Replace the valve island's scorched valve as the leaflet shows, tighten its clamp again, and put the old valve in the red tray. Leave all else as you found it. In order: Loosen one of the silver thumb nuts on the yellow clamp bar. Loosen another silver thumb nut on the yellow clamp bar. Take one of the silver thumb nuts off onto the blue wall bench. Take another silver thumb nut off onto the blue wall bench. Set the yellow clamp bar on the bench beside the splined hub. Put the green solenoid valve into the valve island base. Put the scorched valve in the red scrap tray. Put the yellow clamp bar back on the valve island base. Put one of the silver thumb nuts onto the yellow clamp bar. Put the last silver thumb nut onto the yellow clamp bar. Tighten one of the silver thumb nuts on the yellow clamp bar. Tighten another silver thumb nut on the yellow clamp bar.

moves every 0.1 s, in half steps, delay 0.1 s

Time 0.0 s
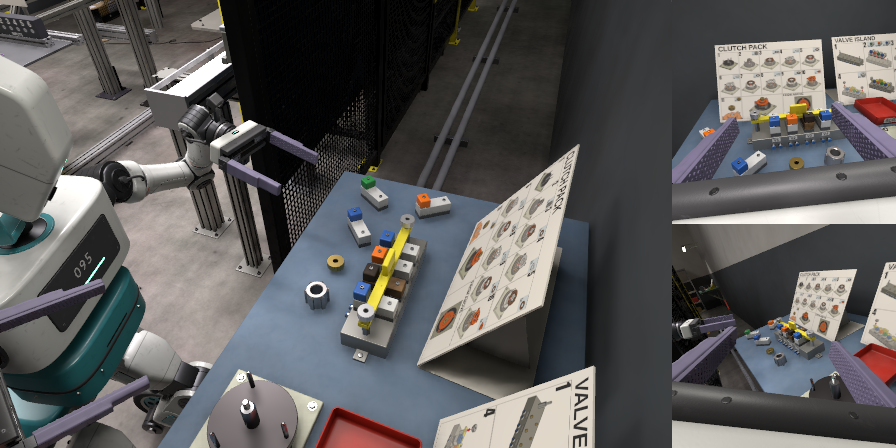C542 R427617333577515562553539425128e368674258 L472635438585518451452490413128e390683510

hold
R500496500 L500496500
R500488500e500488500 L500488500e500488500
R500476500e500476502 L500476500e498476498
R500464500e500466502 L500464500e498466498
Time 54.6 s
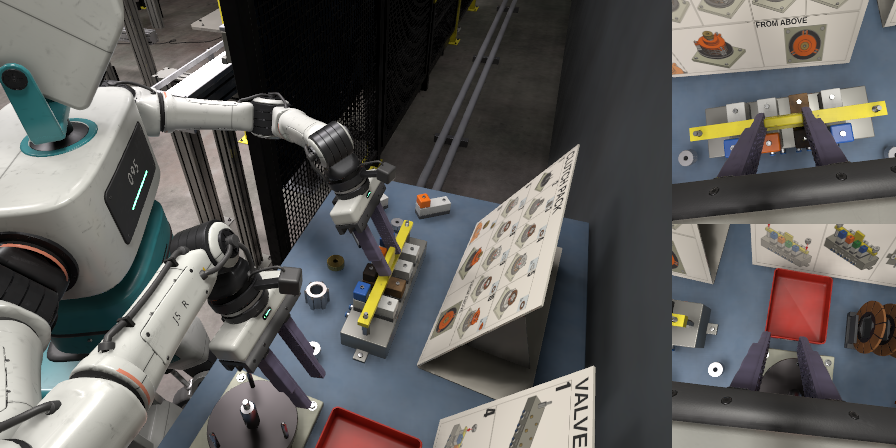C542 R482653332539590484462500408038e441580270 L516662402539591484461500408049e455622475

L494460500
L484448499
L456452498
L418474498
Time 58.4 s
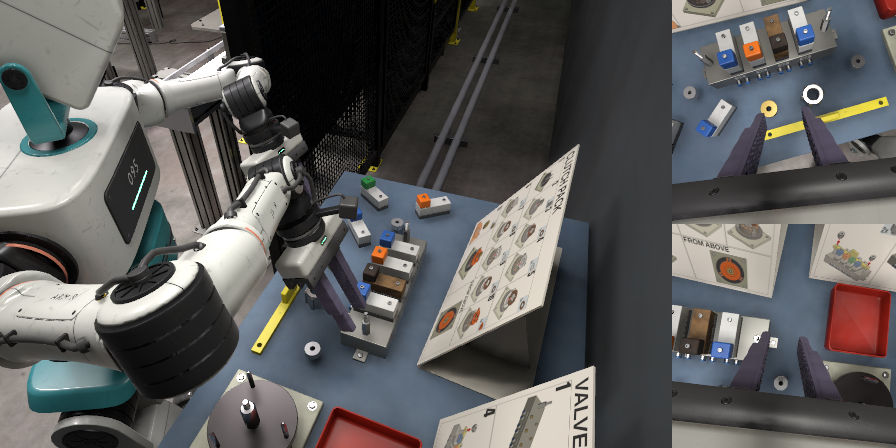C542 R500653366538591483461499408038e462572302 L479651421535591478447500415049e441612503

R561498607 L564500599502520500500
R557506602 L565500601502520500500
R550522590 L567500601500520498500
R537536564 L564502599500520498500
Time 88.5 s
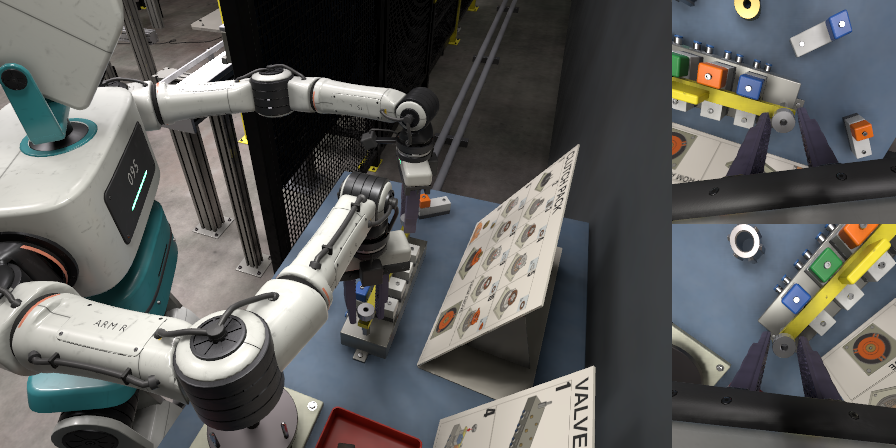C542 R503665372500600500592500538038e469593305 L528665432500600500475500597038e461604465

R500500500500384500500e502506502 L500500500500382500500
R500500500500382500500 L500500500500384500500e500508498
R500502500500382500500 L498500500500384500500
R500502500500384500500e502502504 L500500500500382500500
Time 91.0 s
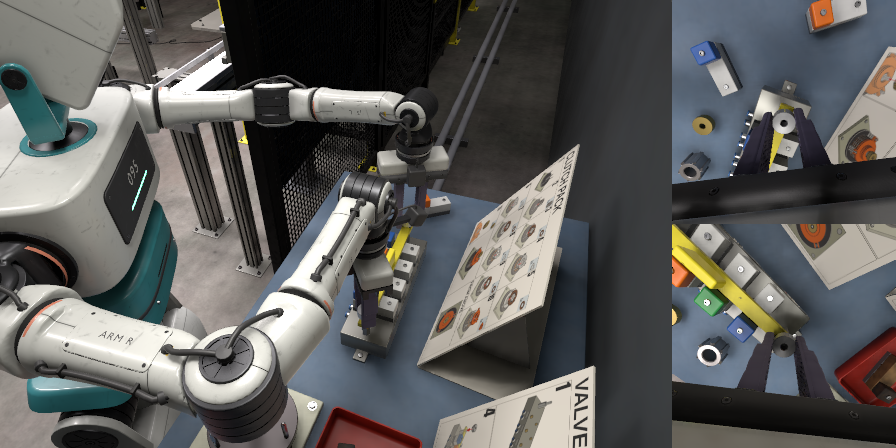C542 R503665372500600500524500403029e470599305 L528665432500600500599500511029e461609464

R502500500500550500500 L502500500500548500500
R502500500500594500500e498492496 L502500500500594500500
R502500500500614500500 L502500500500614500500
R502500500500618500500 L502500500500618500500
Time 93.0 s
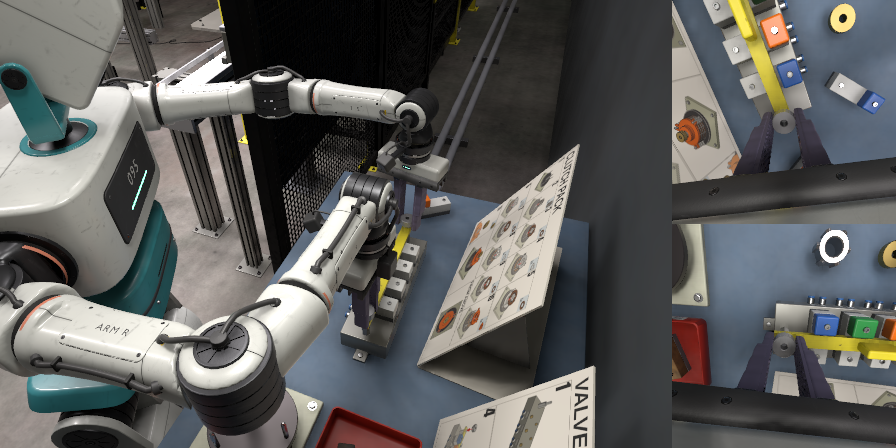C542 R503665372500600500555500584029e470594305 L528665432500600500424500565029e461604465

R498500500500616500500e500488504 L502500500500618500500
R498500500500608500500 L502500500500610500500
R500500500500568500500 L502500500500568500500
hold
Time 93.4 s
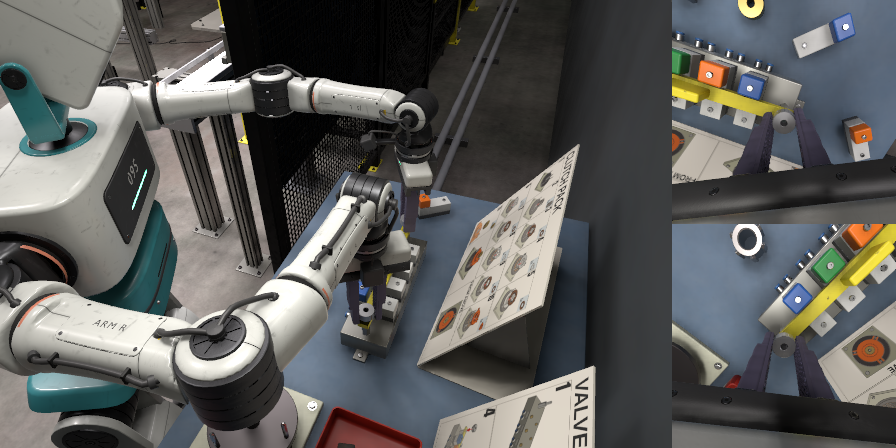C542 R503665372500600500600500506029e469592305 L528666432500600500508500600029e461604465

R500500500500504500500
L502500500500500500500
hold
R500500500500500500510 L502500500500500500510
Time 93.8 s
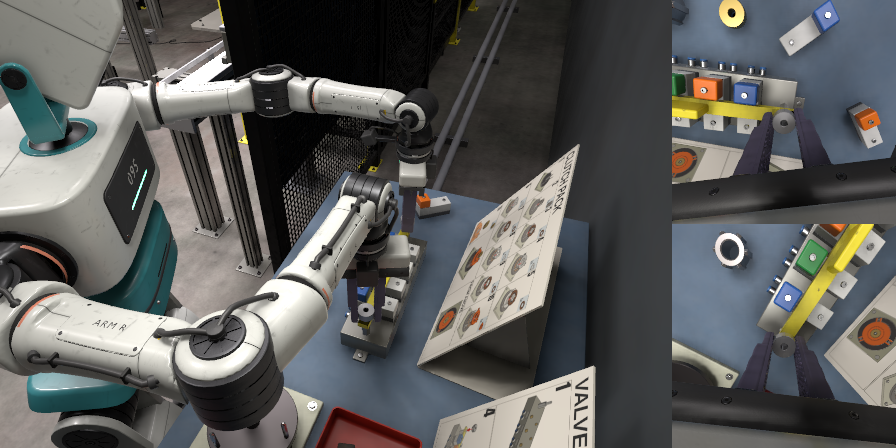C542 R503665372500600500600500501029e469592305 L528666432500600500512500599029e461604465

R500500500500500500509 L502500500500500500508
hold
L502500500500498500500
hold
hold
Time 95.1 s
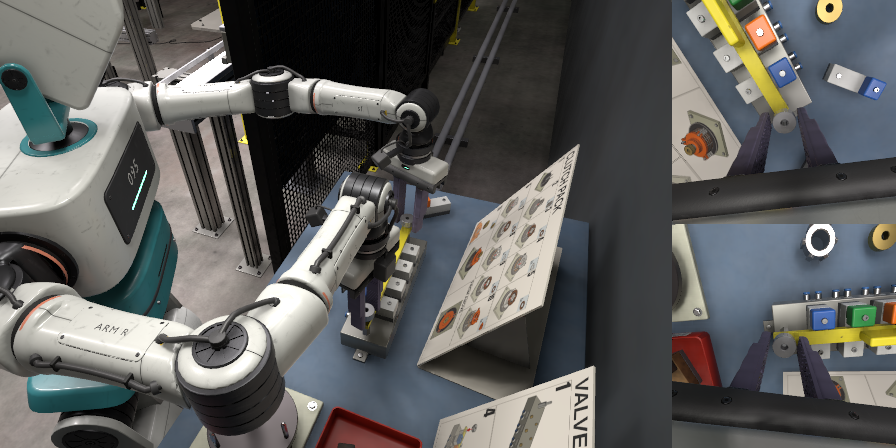C542 R503665372500600500549500587038e470595305 L528666432500600500420500560037e461604464

R500500500500384500500 L500500500498384500500
R500500500500384500500e502502502 L500500500498384500500e500510504
R500500500498384500500 L500500500500382500500
R500500500500382500500 L500500500502382500500
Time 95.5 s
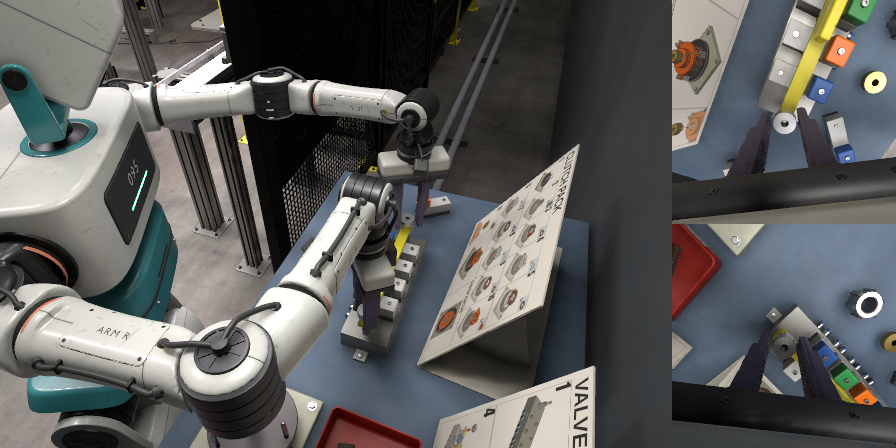C542 R503665372500600500452500588038e470596305 L528665432499600499407499464037e461606464

R500502500500382500500e500502500 L500500500500384500500
R500500500500384500500 L500500500500384500500
R500498502500384500500 L500500500500384500500
R500500500500384500500 L500500500500384500500
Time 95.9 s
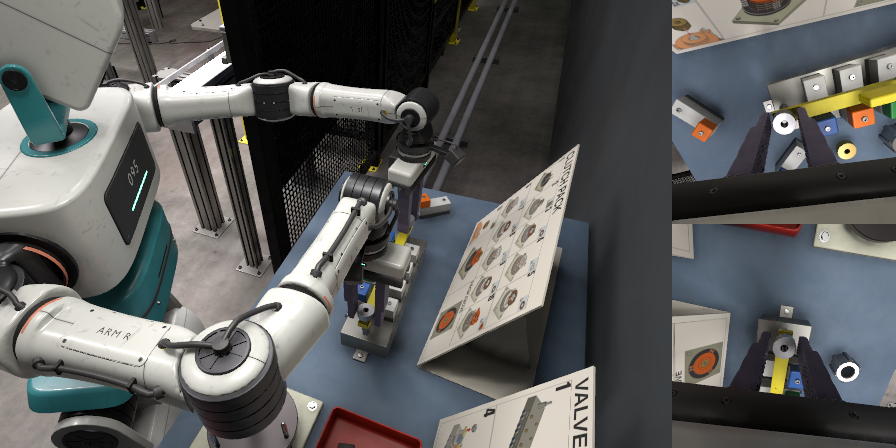C542 R503665373500600500401500517038e470597305 L528665432500600499470499405037e461606464

R500502498500382500500e500498500 L500500500500382500500
R500500500500382500500 L500500500500382500500
R502498500500384498500 L500500500502384500500
R500500500500384500500 L500500500502384500500
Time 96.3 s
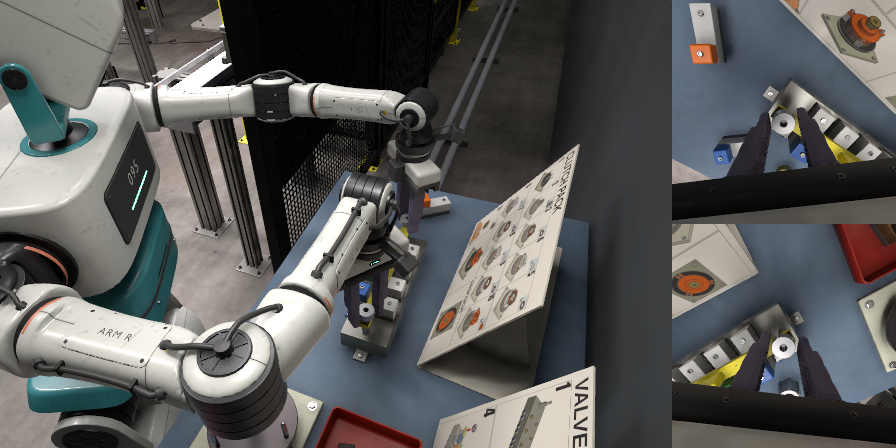C542 R503665372500600500418500442038e470597305 L528665432500600499547499411037e461607465

R500500500500384500500e500500500 L500500498500382500500
R500502500502382500500 L500500500500382500500
R500500500502390500463 L500500502500392500463e500510496
R500500500500434500500 L500500500500434500500
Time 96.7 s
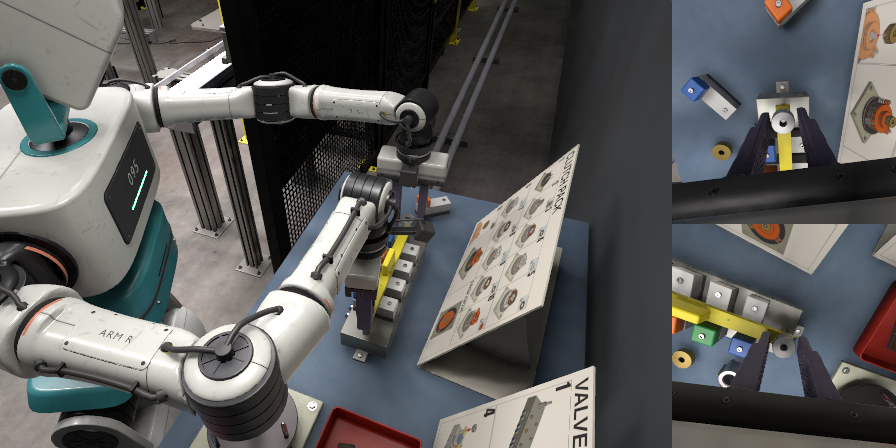C542 R503665373500600500494500400038e470598305 L528665432500600500598500481037e461608464

R500500500500478500500 L500502500500478500500
L500500500
hold
hold
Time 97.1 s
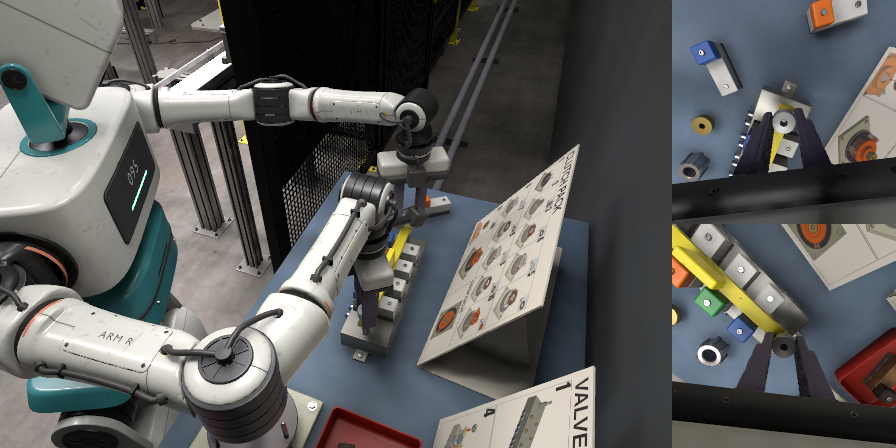C542 R503665373500600500524500403029e470599305 L528666431500600500599500511029e461609464

R500500500500508500500 L502500502500508500500
R500500500500550500500 L502500500500550500500
R500500500500594500500e500496500 L502500500500594500500
R500500500500614500500 L502500500500614500500
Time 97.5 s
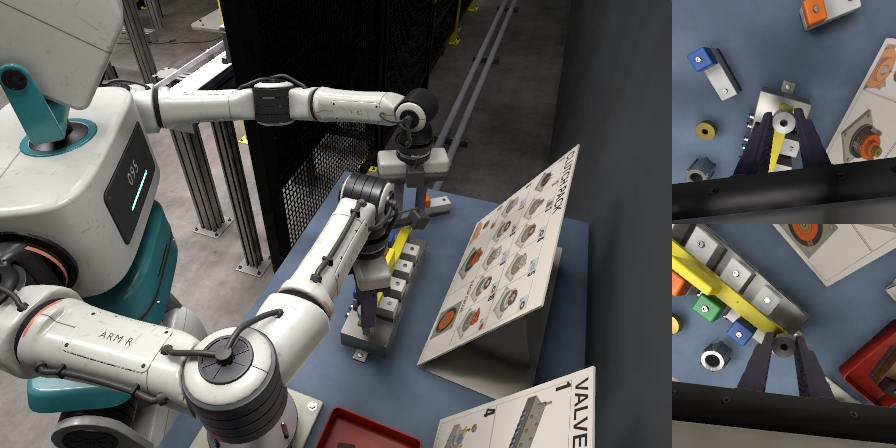C542 R503665373500600500498500400029e470598305 L528666431500600500599500485029e461608464

R500500500500616500500e500490502 L502500500500618500500
R500500498500616500500 L502500500500618500500
R500500498500618500500 L502500500500618500500
R500500498500618500500 L502500500500618500500
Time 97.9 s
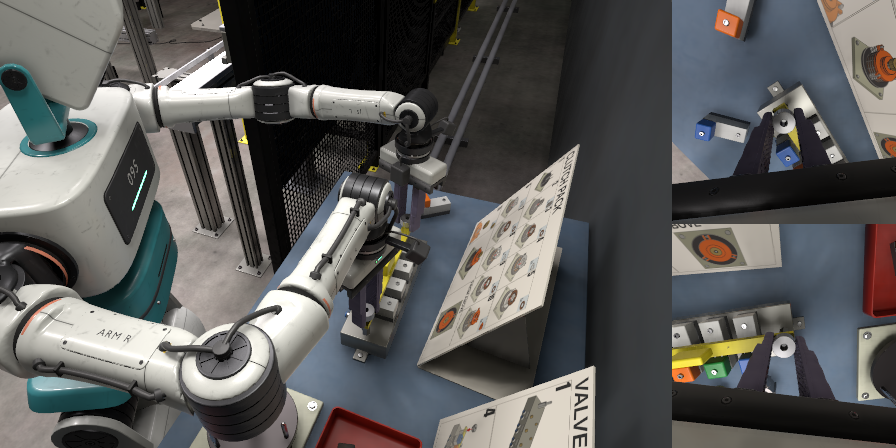C542 R503665373500600500421501439029e470597305 L528666432500600500551500414029e461607465

R500500498500616500500e500496500 L502500500500620500500
R500500498500616500500 L502500500500620500500
R500500498500618500500e500492502 L502500500500618500500
R500500498500618500500 L502500500500618500500
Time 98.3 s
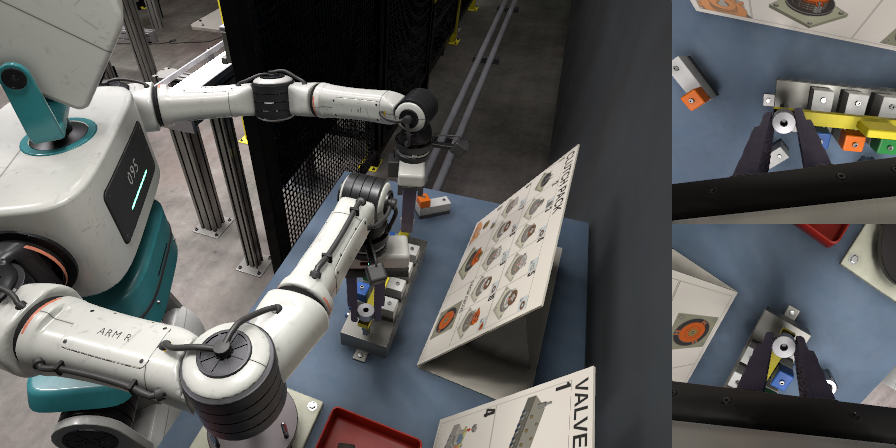C542 R503665373501600500403501524029e470596305 L528666432500600500464500407029e461606465

R500500498500618500500 L502500500500620500500
R500500498500616500500e500496500 L502500500500620500500
R500500498500616500500 L502500498500618500500
R500500498500618500500e500492502 L502500498500618500500
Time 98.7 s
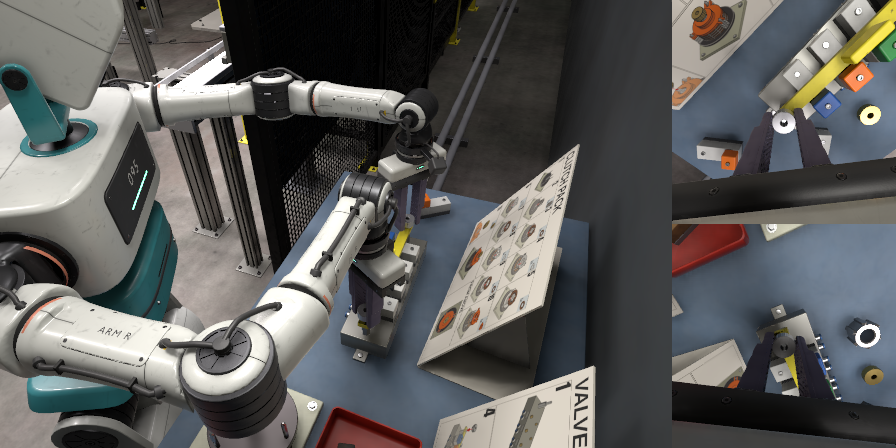C542 R503666373500600500458500591029e470596305 L528666432500600500404500470029e461605465

R500500498500618500500 L502500498500618500500
R500500498500616500500e500492502 L502500498500618500500
R500500500500616500500 L502500498500620500500
R500500500500618500500 L500500500500620500500
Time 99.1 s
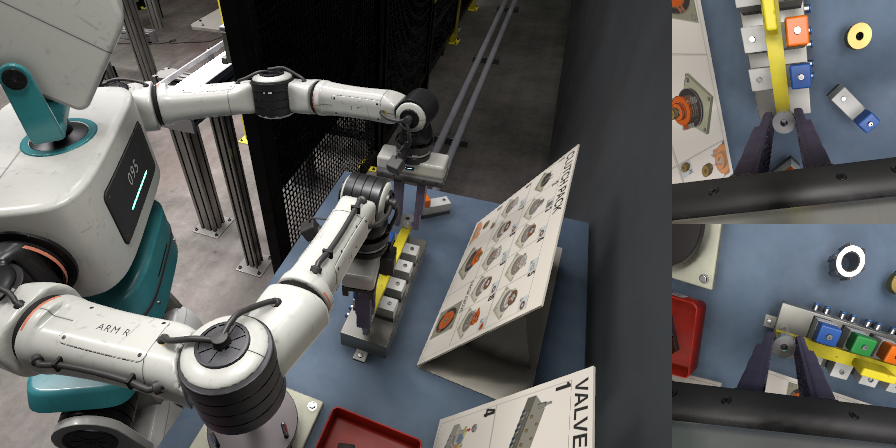C542 R503666372500600500545500589029e470594306 L528666432500600500417500556029e461604465

R500500500500618500500e498492498 L500500500500618500500
R500500500500616500500 L500500500500618500500
R500500500500608500500 L500500500500610500500
R500500500500568500500 L500500500500568500500
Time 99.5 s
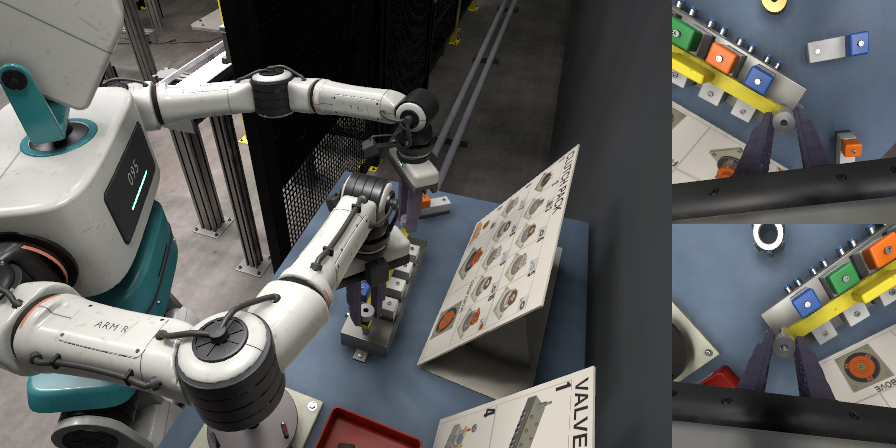C542 R503666372500600500598500521029e470593306 L528666432500600500492500600029e461604465

R500500500500524500500
hold
L500500500500500500500
R500500500500500500510 L500500500500500500510
R500500500500500500508 L500500500500500500508
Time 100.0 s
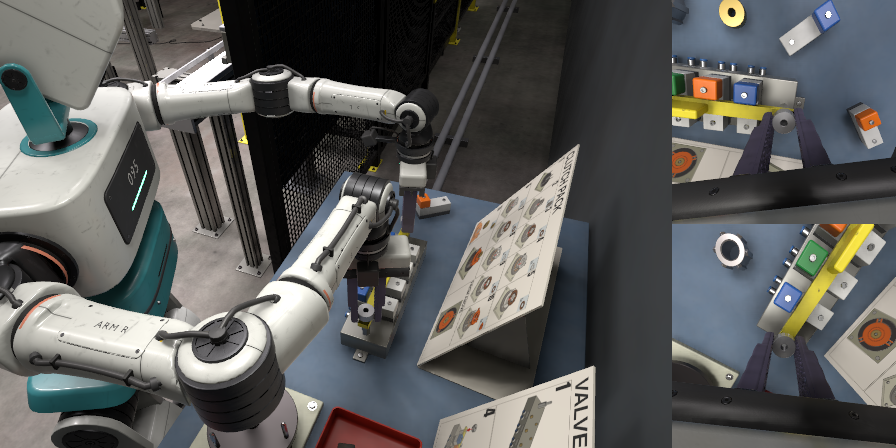C542 R503666372500600500600500501029e470593306 L528666432500600500512500599029e461604465

hold
hold
hold
hold
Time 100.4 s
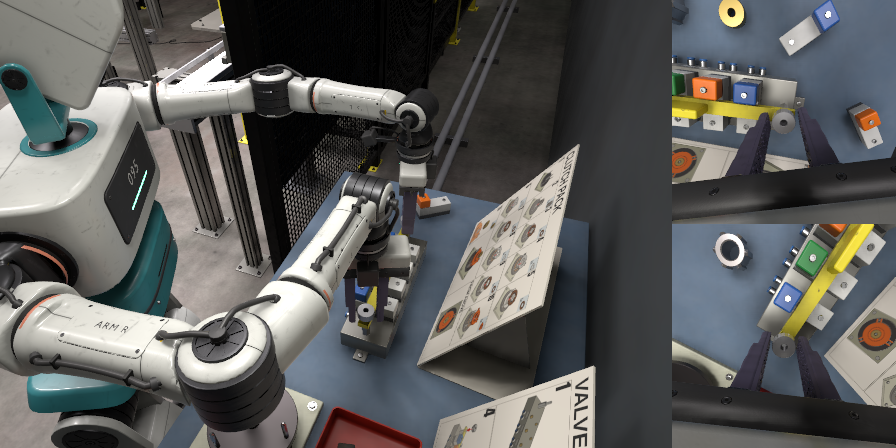C542 R503666372500600500600500501037e470593306 L528666432500600500512500599037e461604465

R500500500500492500500 L500500500500492500500
R500500500500452500500e500494502 L500500500500452500500
R500500500500408500500 L500500500500410500500
R500500500500390500500 L500500500500392500500
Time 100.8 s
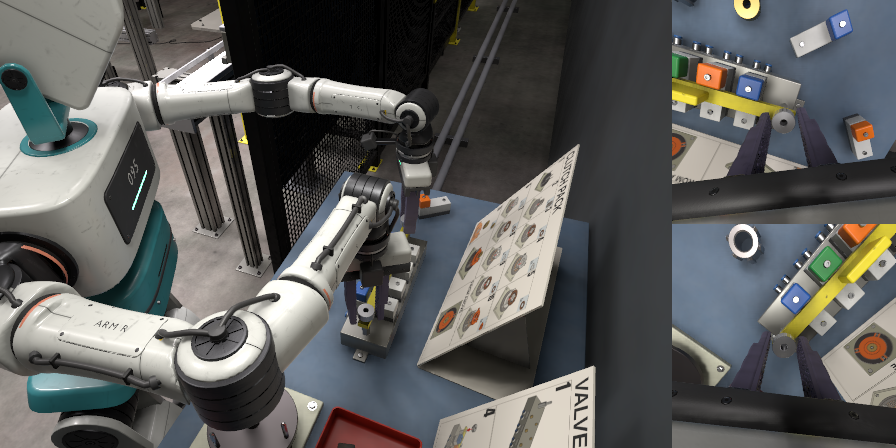C542 R503666372500600500596500527037e470593306 L528666432500600500486500599037e461604465

R500500500500388500500 L500500500500388500500
R500500500500388500500e500502500 L500500498500388500500
R500500500500388500500 L500500498500388500500
R500500500500388500500 L500500500500386500500e500508498
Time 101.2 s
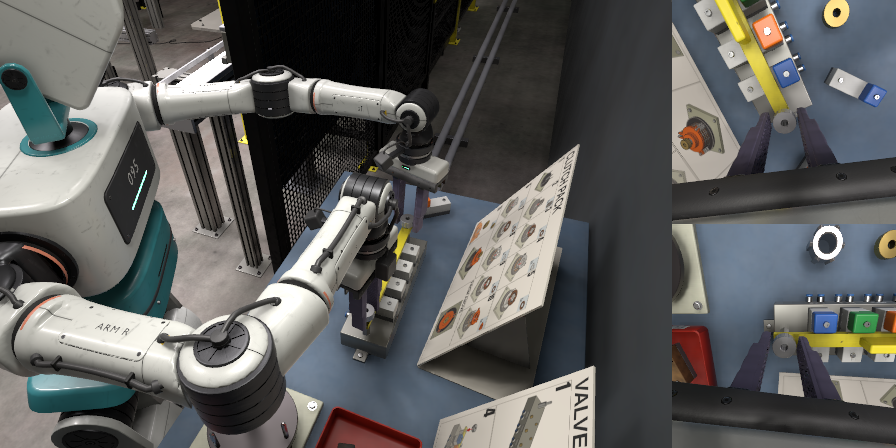C542 R503666372500600500533500595037e470595305 L528666431500600500411500545037e461604465

R500500500500388500500 L500500502500386500500
R500500500500388500500e500500500 L500500500500388500500
R500500498500388500500 L500500500500388500500
R500500500500386500500 L500500500500388500500
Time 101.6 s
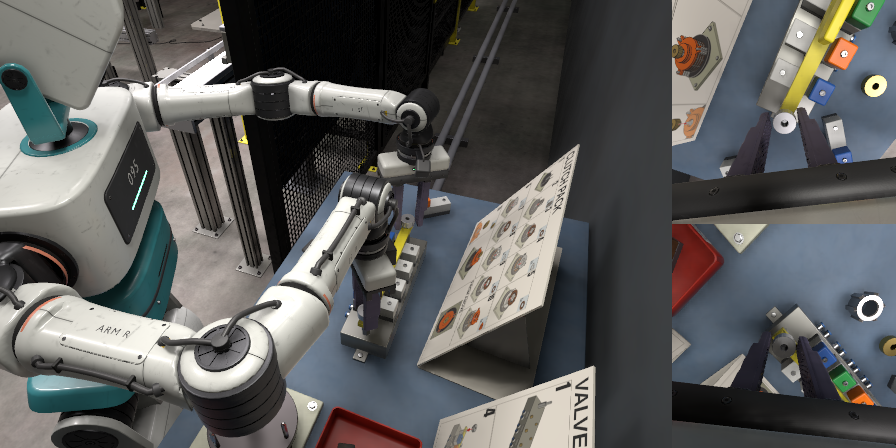C542 R503666372500600500449500586037e470596305 L528666431499600500408499461037e461605464

R500500500500386500500 L500500500500388500500
R500500500500388500500e500502500 L500502500500388498500
R500500500500388500500 L500500500500388498500
R500500500500388500500 L500500500500386500500
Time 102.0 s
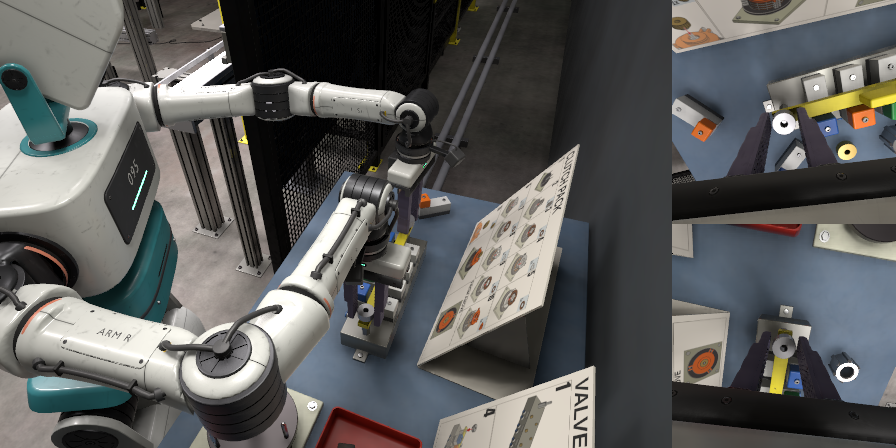C542 R503666372500600500404500528037e470597305 L528666432500600500460500409037e461606465

R500502500500388500500e500500500 L500500500500386500500
R502500500500388498500 L500500500500388500500
R500498500500388498500 L500500500500388500500e500512496
R500500500500388500500 L500500500500388500500
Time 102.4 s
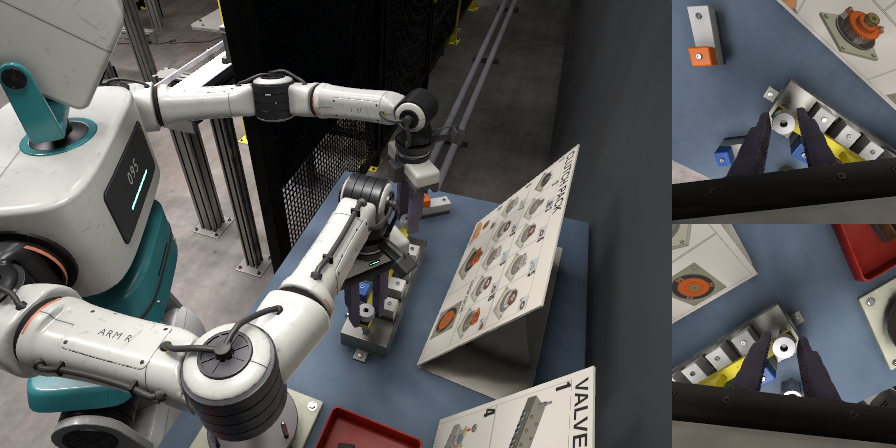C542 R503666372500600500416500445037e470597305 L528666432500600500544500410037e461607465

R500500500500386500500e500500500 L500500500500388500500
R500500500500386500500 L500500500500388500500
R500500500500388500500 L500500500500388500500
R500502500500388500500 L500500500500388500500
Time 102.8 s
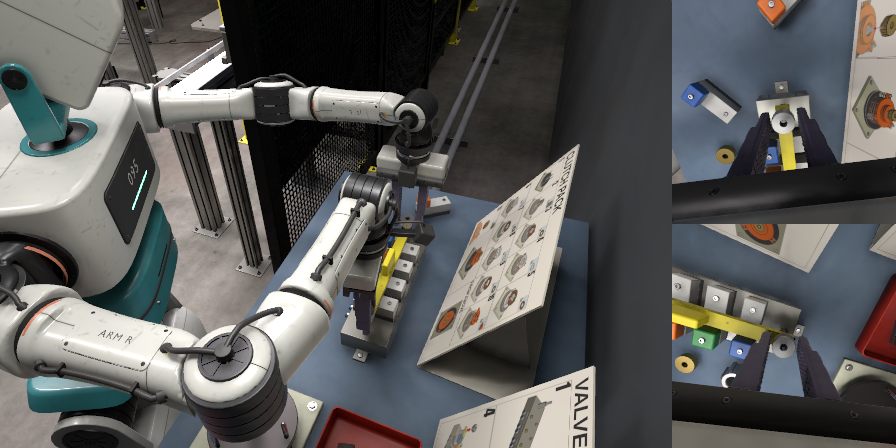C542 R503666372500600500499500400037e470599305 L528666432501600500599499485037e461609464

R500500500500388500500e500500500 L500500500500388500500
R500500500500388500500 L500500500500388500500
R500500500500396500463 L500500500500394500463
R500500500500436500500 L500502500500434500500
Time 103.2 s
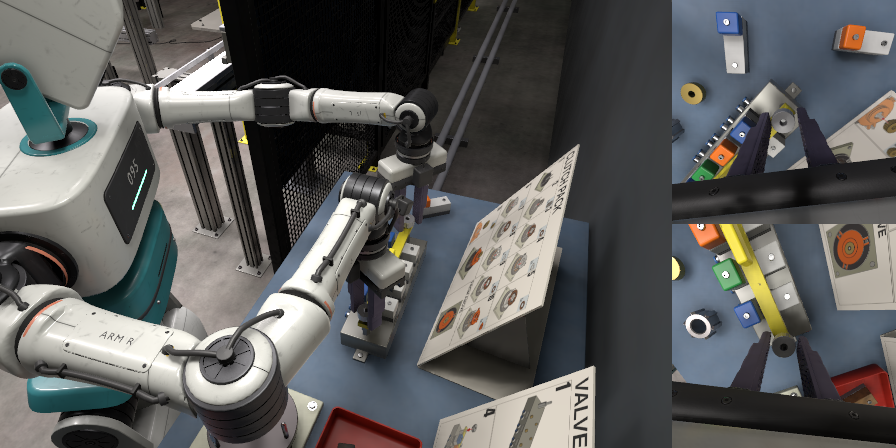C542 R503666372500600500573500432037e470599305 L528666432501600500577499564037e461610464

R500500500500478500500
hold
L500500502500500500500
hold
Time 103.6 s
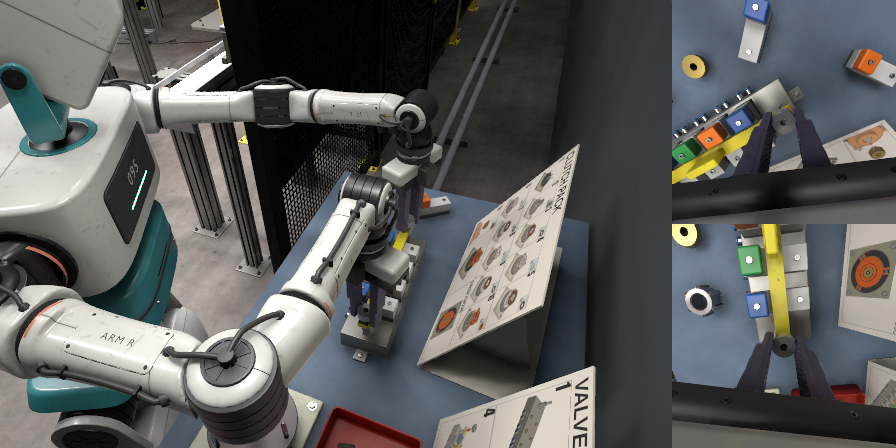C542 R503666372500600500580500440029e470600305 L528666431500600500570499571029e461610463

hold
hold
R500500500500548500500e500490502 L500500502500548500500
R500500500500596500500 L500500502500596500500
R500500500500612500500 L500500502500612500500
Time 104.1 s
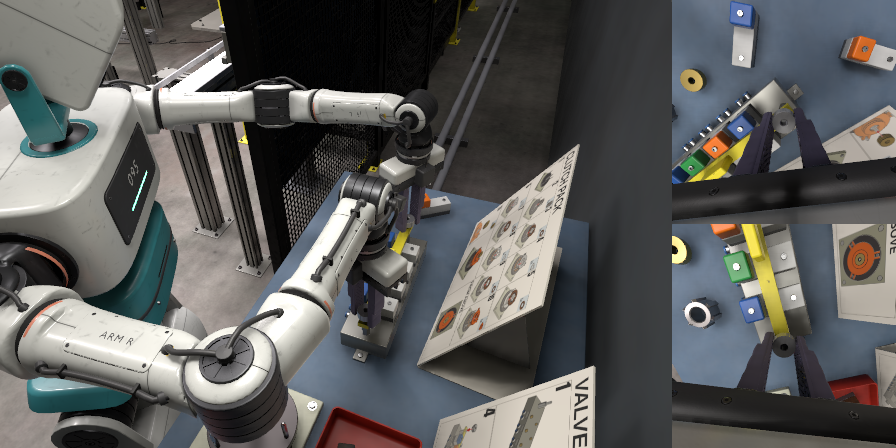C542 R503666372500600500553500415029e470598305 L528666431500600500591499542029e461610464

R500500500500612500500 L500500502500612500500
R502500500500612500500e500496500 L502500502500612500500
R502500500500612500500 L502500502500614500500
R502500500500612500500 L502500502500614500500
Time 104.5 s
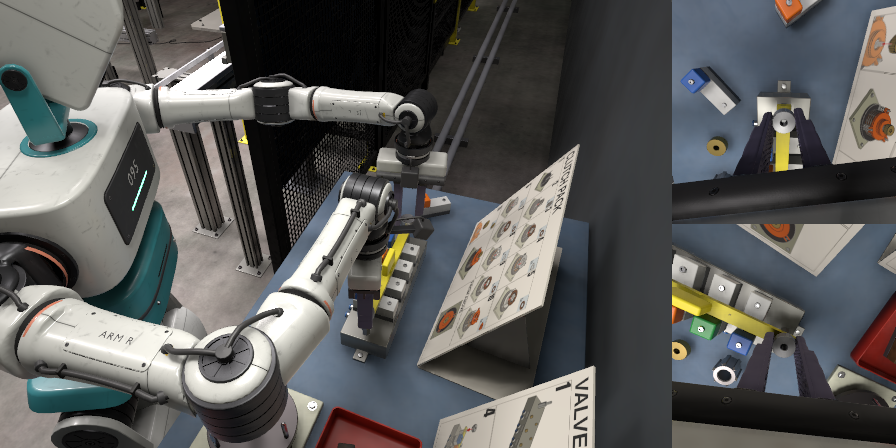C542 R503666373500600500481500402029e470598305 L528666431500600500595499468029e461609465

R502500498500614500500e498492496 L502500502500614500500
R500500498500614500500 L502500502500612500500
R500500498500612500500 L502500502500612500500
R500500498500612500500 L504500502500614500500
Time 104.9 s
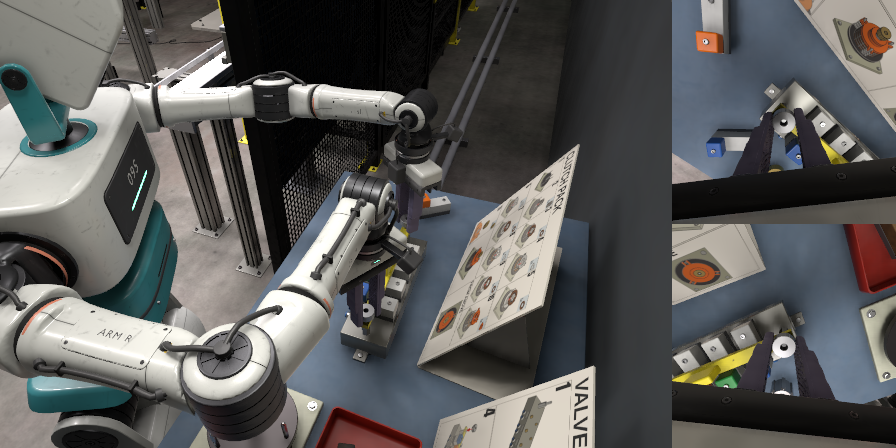C542 R503666373500600500408500460029e470598305 L527666432500600499527499404029e461607465

R500500498500612500500e500494500 L504500500500614498500
R500500498500612500500 L504500500500612498500
R500500498500614500500 L504500500500614498500
R500500498500614500500e500492502 L504500500500614498500
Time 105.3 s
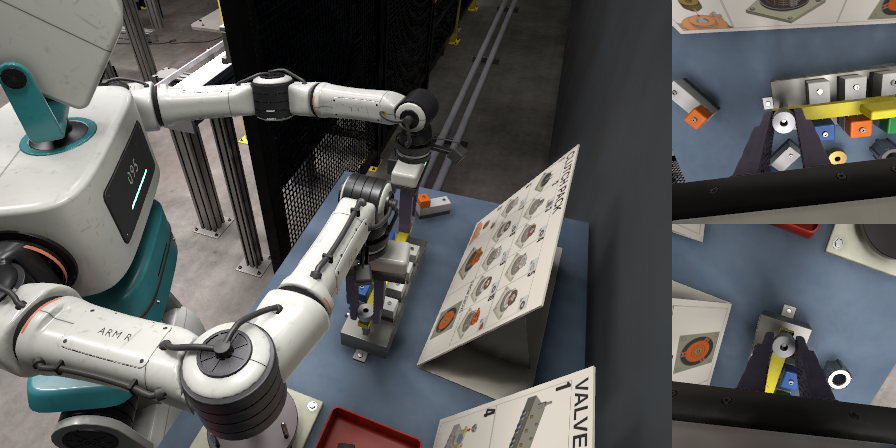C542 R503666373500600500406500534029e470597305 L527666432499600500454499411029e461606465

R500500498500612500500 L504500498500614498500
R500500498500612500500 L504500498500614498500
R500500498500612500500e500496500 L502500498500614498500
R500500498500612500500 L502500498500612500500
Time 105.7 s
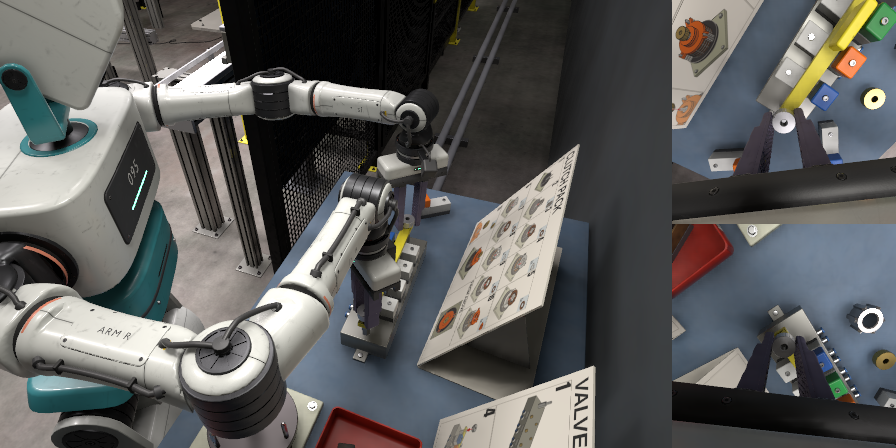C542 R503666373500600500465500594029e470596305 L528666432499600500402499478029e461605465

R500500498500614500500e500490502 L502500498500612500500
R500500498500614500500 L502500498498614500500
R498500500500612502500 L500500498500614500500
R498500500500612502500e500494502 L500500498500612500500
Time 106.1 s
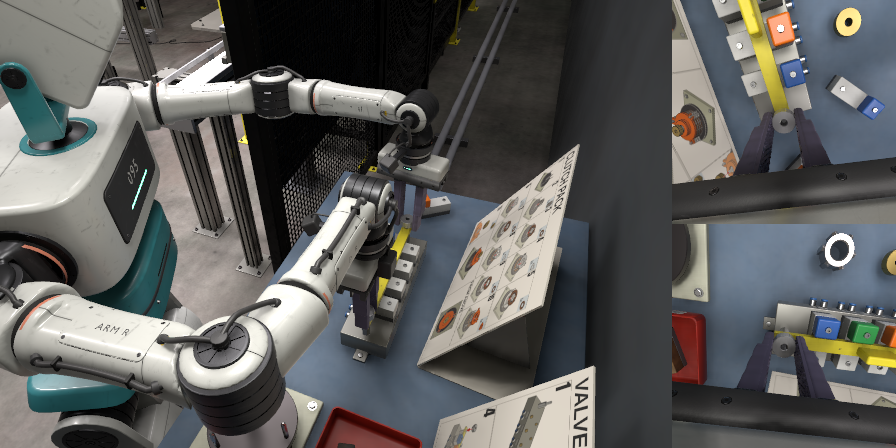C542 R503666372500600500558500582029e470595305 L528666432500600500427500568029e461604465

R500500500500612500500 L500500498500612500500
R500500500500614500500 L500500498500614500500
R500500500500608500500e500490504 L500500500500608500500
R500500500500568500500 L500500500500568500500
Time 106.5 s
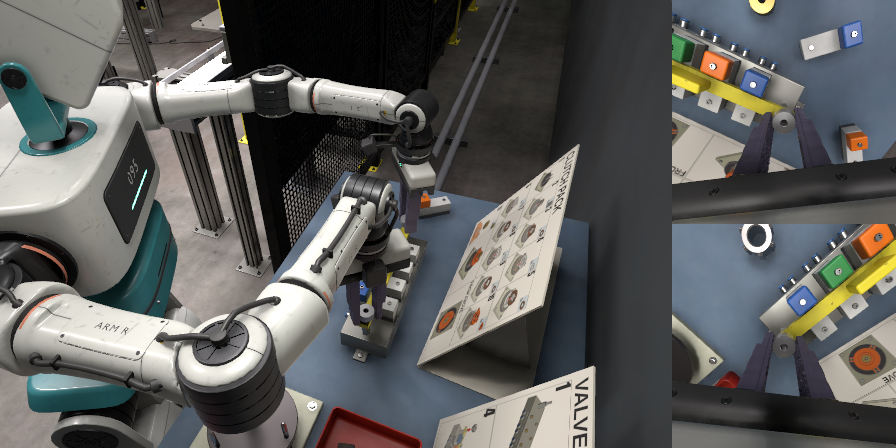C542 R503666372500600500598500521029e470594305 L528666432500600500492500600030e461604465

L500500500500524500500
hold
hold
R500500500500502500500 L500500500500502500510
L500500500500502500509
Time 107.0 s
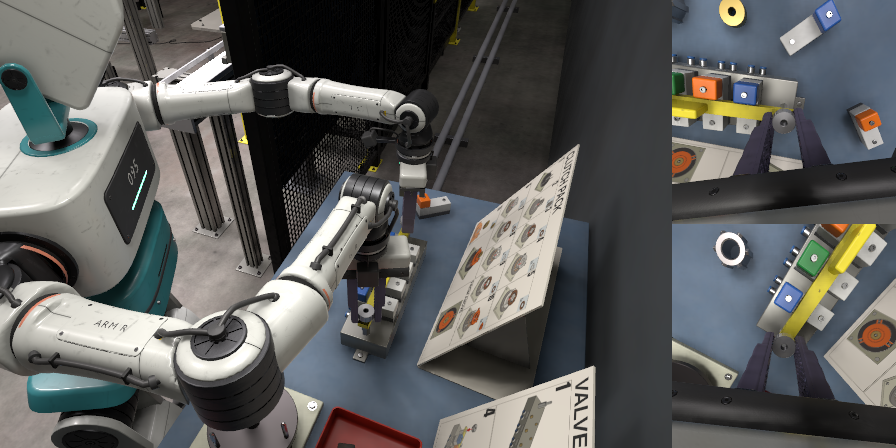C542 R503666372500600500600500502029e470593305 L528666432500600500511500599029e461604465

hold
hold
L500500500500474500500
L500500500500428500500
